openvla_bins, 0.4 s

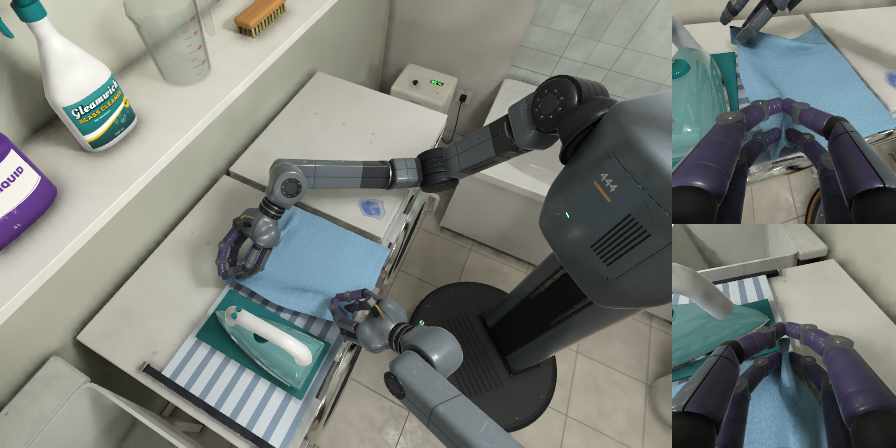R -258 117 918, -56 80 21, -72 -59 37, 0, tips 22 -4 177, 22 8 177, -22 11 177, -22 -9 177. L 18 194 870, -59 -15 79, 69 -61 40, 0, tips 22 4 177, 22 -8 178, -22 -11 177, -22 10 177. Camera 909, 1 -54 -84

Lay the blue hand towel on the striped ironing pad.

125 132 137 128 124 122 0 128 128 128 128 128 128 128 128 128 128 128 128 125 132 136 128 127 127 0 128 128 128 128 128 128 128 128 128 128 128 128
